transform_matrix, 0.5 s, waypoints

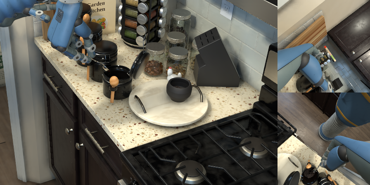R 704 2 1117, 58 11 -81, -80 -7 -59, 0, tips 27 63 198, 30 85 200, 11 72 101, -19 69 90. L 703 307 1174, 74 -68 -2, -67 -73 -9, 154, tips 26 17 196, 37 -167 199, 7 -168 200, -22 -169 194. Camera 128 -1282 1891, 44 71 -55, 87 -50 5
right matrix: 0.116 -0.805 0.582 0.704 -0.992 -0.067 0.106 0.002 -0.046 -0.590 -0.806 1.117; gripper: 0.000; thumb: 0.027 0.063 0.198; index: 0.030 0.085 0.200; middle: 0.011 0.072 0.101; ring: -0.019 0.069 0.090
left matrix: -0.047 -0.675 0.736 0.703 -0.076 -0.733 -0.676 0.307 0.996 -0.088 -0.017 1.174; gripper: 0.154; thumb: 0.026 0.017 0.196; index: 0.037 -0.167 0.199; middle: 0.007 -0.168 0.200; ring: -0.022 -0.169 0.194

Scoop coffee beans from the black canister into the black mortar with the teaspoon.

right matrix: 0.099 -0.909 0.405 0.752 -0.994 -0.074 0.078 0.021 -0.041 -0.410 -0.911 1.064; thumb: 0.031 0.082 0.191; index: 0.033 0.066 0.193
left matrix: -0.050 -0.676 0.735 0.702 -0.076 -0.731 -0.678 0.307 0.996 -0.090 -0.015 1.175
